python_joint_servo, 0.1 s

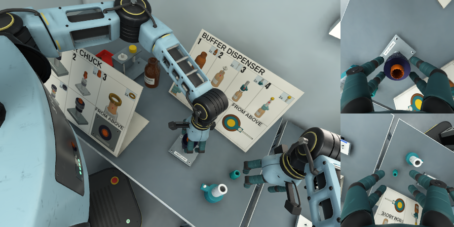R joints 114 43 -119 91 -73 79 76, 519 -226 200, 0 0 -100, -83 56 0, 49, tips 19 -33 131, 19 32 131, -19 33 131, -19 -33 131. L joints 90 11 -103 88 -89 77 145, 442 -23 100, 0 0 -100, 37 93 0, 53, tips 19 35 131, 19 -35 131, -19 -34 130, -19 35 131. Torso joints 707. Base. Camera 196 -196 695, 32 42 -85, 89 -44 12
right.servo_j([1.996, 0.751, -2.069, 1.588, -1.266, 1.375, 1.325])
right.gripper.move(0.049)
right.move_thumb(0.019, -0.033, 0.131)
right.move_index(0.019, 0.032, 0.131)
right.move_middle(-0.019, 0.033, 0.131)
right.move_ring(-0.019, -0.033, 0.131)
left.servo_j([1.576, 0.185, -1.799, 1.529, -1.557, 1.348, 2.536])
left.gripper.move(0.053)
left.move_thumb(0.019, 0.035, 0.131)
left.move_index(0.019, -0.035, 0.131)
left.move_middle(-0.019, -0.034, 0.130)
left.move_ring(-0.019, 0.035, 0.131)
torso.move(0.707)
base.move(0.000, 0.000, 0.000)

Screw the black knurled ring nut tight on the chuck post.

right.move_middle(-0.019, 0.032, 0.131)
left.servo_j([1.575, 0.182, -1.797, 1.525, -1.557, 1.351, 2.405])
left.gripper.move(0.035)
left.move_thumb(0.019, 0.023, 0.131)
left.move_index(0.019, -0.023, 0.131)
left.move_middle(-0.019, -0.022, 0.130)
left.move_ring(-0.019, 0.023, 0.131)
